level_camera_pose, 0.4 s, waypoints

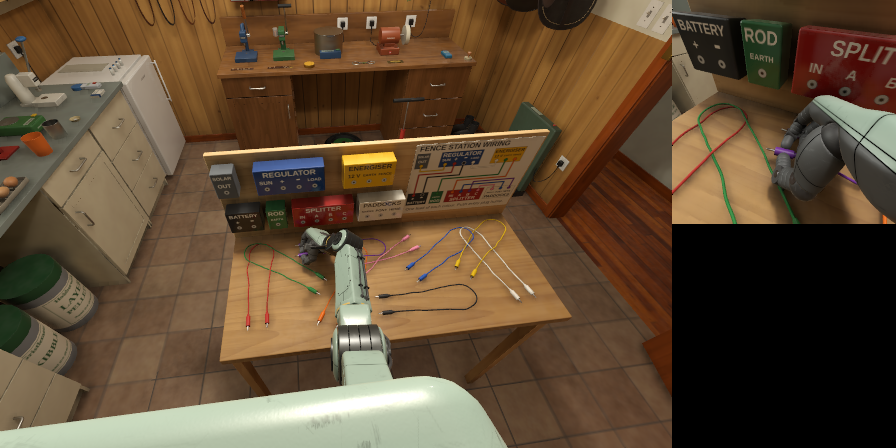R -118 856 620, -49 87 -9, -17 0 99, 0, tips 22 40 129, 25 66 131, 8 53 80, -13 51 71. Base. Head 83 48. Camera 874, 0 74 67, 100 0 0
R470714405451587491483500599000t500500500i500500500m500500500r500500500 B500500500 E500500

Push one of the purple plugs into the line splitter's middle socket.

R475705403450586491487503599000t500504498i501496498m500500498r500500499
